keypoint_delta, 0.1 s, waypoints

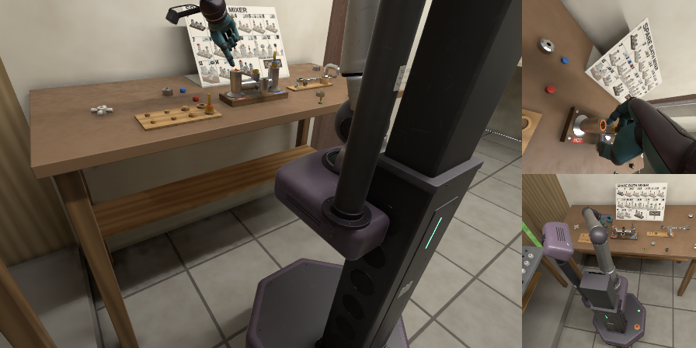R -83 173 909, 42 90 9, -20 -1 98, 20, tips 15 22 124, 15 71 125, 6 43 74, -10 40 66, -22 39 60. Base. Camera 1151, 3 53 85, 100 -5 0

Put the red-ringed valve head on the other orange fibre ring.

R489517431411521482420522475t500500500i500500500m500500500r500500500l500500500 B500500500
